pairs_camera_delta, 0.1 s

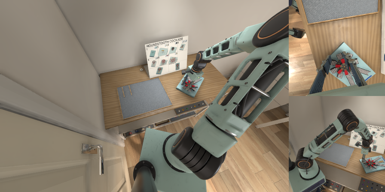R 344 -90 799, 0 48 88, -39 -81 44, 46. Base. Camera 731, 0 -52 -86

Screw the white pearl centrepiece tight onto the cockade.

position x=-41 y=+28 z=-17 rotation rx=-0.2 ry=-0.1 rz=+0.0 | base forward=+0 left=+0 turn_left=+0.0
